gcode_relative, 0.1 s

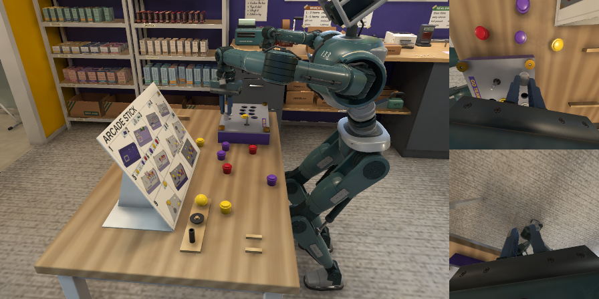R 310 -409 123, 0 0 -100, -79 -61 0, 25. L 478 132 125, 0 0 -100, 96 -27 -1, 17. Base. Camera 378 1232 572, 8 -87 -49, -100 -10 0

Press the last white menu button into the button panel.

T2 G91 G1 X-1.2 Y-21.7 Z-2.9 A0.0 B0.0 C0.0 S0.0
